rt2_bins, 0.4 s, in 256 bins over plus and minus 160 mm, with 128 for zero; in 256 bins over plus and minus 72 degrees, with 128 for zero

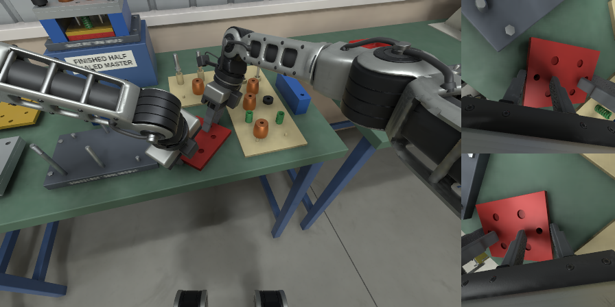R 533 53 15, -17 35 -92, 85 -41 -31, 41. L 434 111 15, 39 2 -92, 77 -55 32, 41. Base. Head 0 52. Camera 115 0 417, 62 0 -79, 0 -100 0

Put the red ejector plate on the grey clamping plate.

0 133 125 130 128 128 128 162 123 131 148 128 128 126 162 128 128 128 128 128
